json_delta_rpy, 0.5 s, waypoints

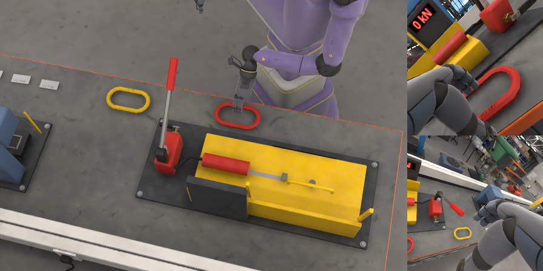R 410 60 1452, 0 0 -100, 100 0 0, 83, tips 17 -11 104, 26 92 107, 7 92 107. L 398 187 949, 11 10 -99, -70 -70 -15, 67, tips 17 2 105, 26 -80 107, 7 -80 107. Camera 923 1080 2916, -15 -39 -91, -86 51 -7

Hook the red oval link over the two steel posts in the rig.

{"right": {"position": {"x": 0.2, "y": 0.1, "z": -0.1}, "rotation": {"roll": 0.0, "pitch": -0.1, "yaw": 0.0}}, "left": {"position": {"x": -2.6, "y": -2.2, "z": -8.2}, "rotation": {"roll": 2.0, "pitch": -2.0, "yaw": 0.0}, "grip": 0.70, "thumb": {"thumb_x": -0.1, "thumb_y": -5.2, "thumb_z": 0.1}, "index": {"index_x": 0.0, "index_y": 2.8, "index_z": 0.0}, "middle": {"middle_x": 0.0, "middle_y": 2.7, "middle_z": 0.0}}}
